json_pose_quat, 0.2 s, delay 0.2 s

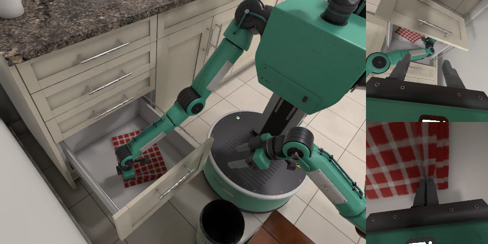R 618 -356 203, 2 0 -100, 37 93 0, 2. L 430 31 677, 22 -57 -79, 95 30 5, 65. Camera 911 163 1353, -51 -40 -76, -71 70 11
{"right": {"position": [0.618, -0.356, 0.203], "rotation": [0.009, 0.187, 0.982, -0.001], "gripper": 0.002}, "left": {"position": [0.430, 0.031, 0.677], "rotation": [0.275, 0.566, 0.758, -0.173], "gripper": 0.065}}

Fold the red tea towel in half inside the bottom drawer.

{"right": {"position": [0.614, -0.363, 0.261], "rotation": [0.025, 0.187, 0.982, -0.001], "gripper": 0.000}}
